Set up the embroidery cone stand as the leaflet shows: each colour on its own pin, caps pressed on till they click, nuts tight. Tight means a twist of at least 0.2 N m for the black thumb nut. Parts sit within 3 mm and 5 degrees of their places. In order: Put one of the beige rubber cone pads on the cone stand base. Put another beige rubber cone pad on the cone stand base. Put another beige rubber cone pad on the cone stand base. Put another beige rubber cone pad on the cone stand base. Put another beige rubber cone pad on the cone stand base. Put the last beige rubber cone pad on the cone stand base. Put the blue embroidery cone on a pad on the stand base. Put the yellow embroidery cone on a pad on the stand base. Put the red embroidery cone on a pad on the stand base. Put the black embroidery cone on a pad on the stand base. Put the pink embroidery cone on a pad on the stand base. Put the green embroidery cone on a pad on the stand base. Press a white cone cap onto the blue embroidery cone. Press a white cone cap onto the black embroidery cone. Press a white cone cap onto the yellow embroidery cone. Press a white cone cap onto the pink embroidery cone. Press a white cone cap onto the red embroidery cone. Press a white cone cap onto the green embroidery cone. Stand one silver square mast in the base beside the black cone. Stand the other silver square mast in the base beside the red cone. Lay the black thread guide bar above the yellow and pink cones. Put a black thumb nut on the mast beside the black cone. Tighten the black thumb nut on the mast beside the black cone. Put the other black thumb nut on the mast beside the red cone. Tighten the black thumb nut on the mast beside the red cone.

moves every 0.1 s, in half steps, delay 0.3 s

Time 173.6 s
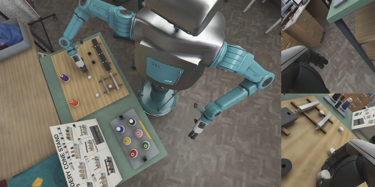C573 R391728371500600500542500409016t516531624i521562625m504561626e427644423 L587741261500600500540500592096t515512623i521394624m504394625e655670322

R554468419t501516495i499491497m500493497
R559482411t501514496i499492497
R559486411t501515495
R560488408t501517495i499491497m501493497
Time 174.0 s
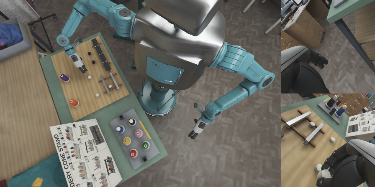C573 R397716361500600500542501409015t516532624i522562625m504561626e429638427 L587741262500600500540500592096t515512623i521394624m504394625e655670322

R560488408t501515495i499492497
R560488408t501517495i500491497e462492449
R559486406t500515495i500492497e461494441
R562486407t500517495i500491497
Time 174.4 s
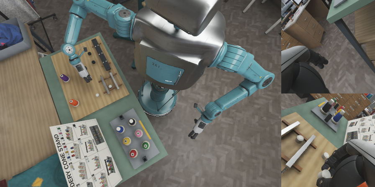C573 R408713344500600501542501409015t516532624i521562625m503561625e424635421 L587741262500600500540500592096t515512623i521394624m504394625e655670322

R561486410t500515495i499492497
R562486412t500517495i499491497
R560484413t501519494i499490497m501492497
R559486411t500517495i499491497
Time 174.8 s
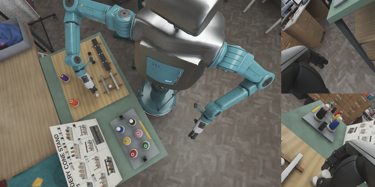C573 R423710322500600501542501409014t516532624i522561625m504561626e415632409 L587741261500600500540500592096t515512623i521394624m504394625e655670322

R558488409t500514496i500493498m500493497e479486391
R558488409m500493497
R555486411t500516495i500491497m500492497
R556486412t500518494i499490497
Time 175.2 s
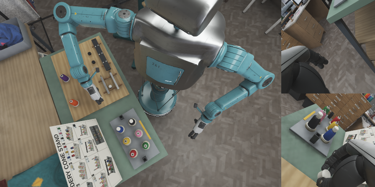C573 R435708303500600501542501409015t516532624i521562625m504561626e408630390 L587741262500600500540500592096t515512623i521394624m504394625e655670322

R558484413t501520493i499489496m501491496
R559486411
R560486408e527494397
R560488408e536492397
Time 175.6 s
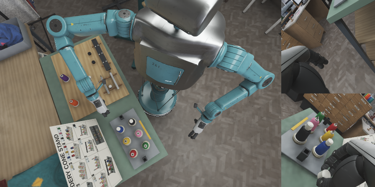C573 R447705284500600501542501409014t516532624i522561625m503561626e406628367 L587741261500600500540500592096t515512623i521394624m504394625e655670322

R558486409e543494403
R558486409e548498409
R558488409e554500413
R561492410
